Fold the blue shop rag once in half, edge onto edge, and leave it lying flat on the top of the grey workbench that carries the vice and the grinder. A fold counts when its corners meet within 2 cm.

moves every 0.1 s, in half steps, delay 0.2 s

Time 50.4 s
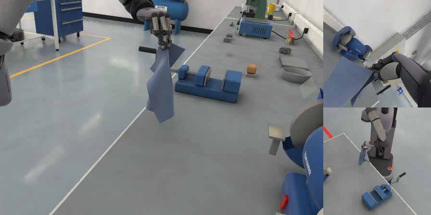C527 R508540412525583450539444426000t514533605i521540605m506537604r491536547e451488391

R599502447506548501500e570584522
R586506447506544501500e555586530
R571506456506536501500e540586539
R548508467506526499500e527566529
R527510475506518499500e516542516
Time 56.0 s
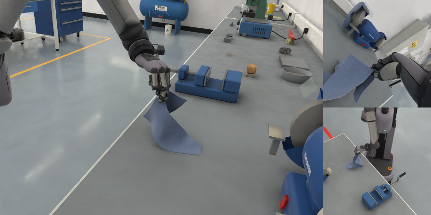C527 R507568396520593469552463423000t514533605i521540605m506537605r491536547e451484385

R487512513514420518500
R486512515512420519500
R486512515510420521500e496486411
R488512515506420521500
R488512515504420521500
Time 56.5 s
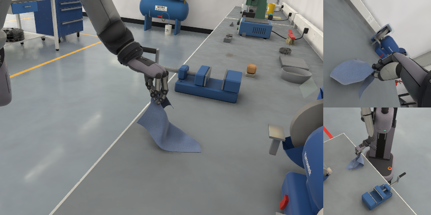C527 R505571399521597490588477458000t513533605i521540605m506538605r491536547e448478369

R488510515502424520500
R490510513500430518500
R491508511498440516500
R493506509499458510500
hold
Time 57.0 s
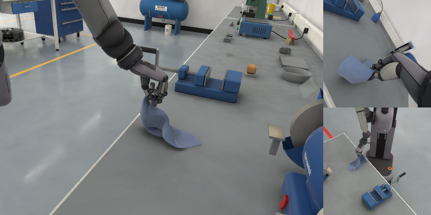C527 R502573402509600500599491507000t512533605i521539605m507540606r491536547e449478354

hold
hold
hold
hold
hold
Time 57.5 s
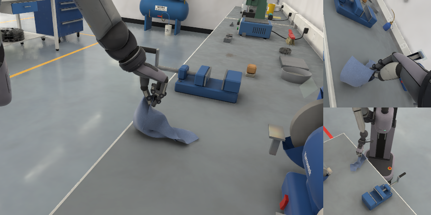C527 R502574403504600501597496525000t512533605i521539605m507540606r491536547e450479349

hold
hold
hold
hold
hold
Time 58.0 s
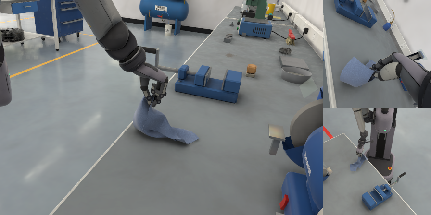C527 R502574403504600501597496525000t512533605i521539605m507540606r491536547e450479349

hold
hold
hold
hold
hold
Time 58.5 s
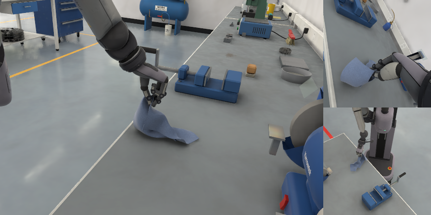C527 R502574403504600501597496525000t512533605i521539605m507540606r491536547e450479349

hold
hold
hold
R495504508500508496500
R490512517501516492500
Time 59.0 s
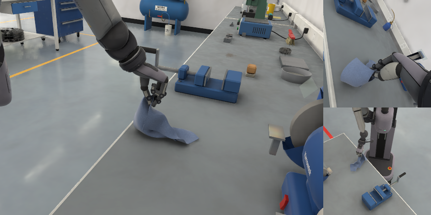C527 R502574403504600501597496525000t512533605i521539605m507540606r491536547e450479349

R481524528502526486500
R471534541502532480500
R460542550503536476500
R453548559503538474500
R445552560501538474500
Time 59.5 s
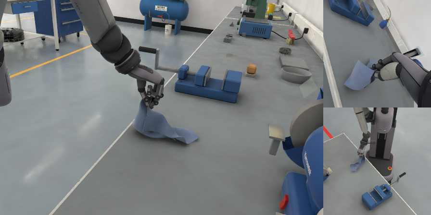C527 R500577406510600501598490514000t512533605i521539605m507540606r491536547e452480356

R441552562501538474500
R439550558499538474500
R438544551497538473500
R443536542497538475500e491562614
R450528533494538479500e507564585
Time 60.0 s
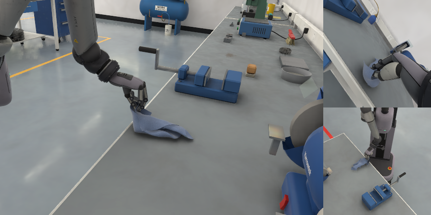C527 R491586416527596497596473489000t512533605i521539605m506539605r491536547e454486383

R461520524496534483500e522560555
R472514515495530489500e530554534
R483508508497520494500e524538517
hold
hold
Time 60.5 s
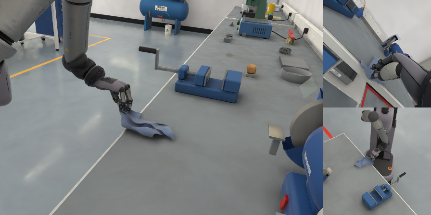C527 R483592422537592487587461470000t513533605i521539605m506538605r491536547e455497399

R498500500500502500500
hold
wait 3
Rt501511496i498497499m499497498r500500501
Rt500498499i501508502m500510501r500499503
Rt500482500i501522502m500525501r500498506
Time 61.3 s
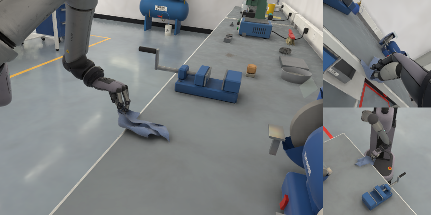C527 R481593423538591483584459464000t513533605i521540605m506538605r491536547e457500400

Rt499475500i500528500m500530501r500499505
Ri499523499m499522500r500499505
Ri498513498m499511499r500499504
hold
hold
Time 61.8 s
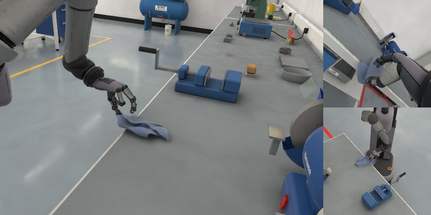C527 R481593423538591483584459464045t513510605i521568606m506568606r491534554e457500400

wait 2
R498498502
R496498502e508504497
R494498503e515508496
R492500503e519512494
R488498503e517512496
R483498504
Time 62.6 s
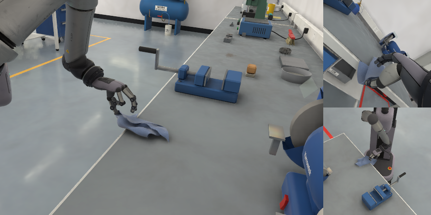C527 R481592423537591483584459464050t512508605i520570605m505570605r491534556e458500400

R477492506
R473488507
R473478507502500502500
R477464504505498511500
R488450497508496519500
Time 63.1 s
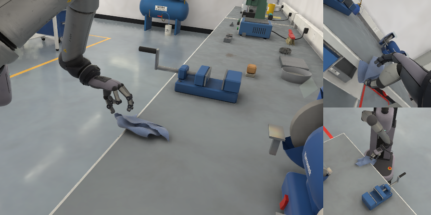C527 R478592424537591483584459464050t512508605i520570605m505570605r491534556e460501400

R500434486509494525500
R515420472511492531500
R534410451512490534500
R550408433514490538500
R563416419514490538500
